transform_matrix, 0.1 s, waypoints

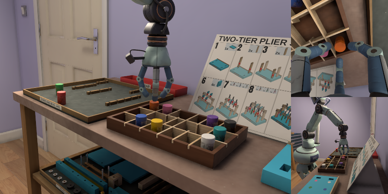R 499 -43 79, 0 0 -100, 50 87 0, 42, tips 0 -29 146, 25 15 146, -25 15 147. Base. Camera 84 -712 280, 48 84 -26, 87 -49 4
matrix: -0.866 0.500 0.000 0.499 0.500 0.866 -0.001 -0.043 0.000 -0.001 -1.000 0.079; gripper: 0.042; thumb: 0.000 -0.029 0.146; index: 0.025 0.015 0.146; middle: -0.025 0.015 0.147
base: 0.000 0.000 0.000

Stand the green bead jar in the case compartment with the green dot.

matrix: -0.873 0.488 0.000 0.497 0.488 0.873 0.005 -0.040 0.002 0.004 -1.000 0.081; middle: -0.025 0.015 0.146
